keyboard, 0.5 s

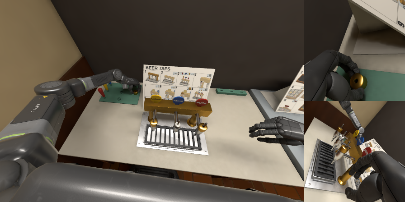R 412 402 128, -36 91 18, -82 -40 41, 26, tips 15 26 124, 24 67 126, 7 68 126, -10 40 66, -21 39 60. L -132 592 543, 0 100 0, -84 0 -53, 30, tips 15 -23 124, 24 -68 126, 6 -68 125, -10 -40 59, -21 -40 53. Base. Head 7 52. Camera 623, 0 80 60, 100 0 0

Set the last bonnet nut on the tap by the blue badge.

L> a2 r34 x15 ring -1 -2 -1 little 0 -1 -1
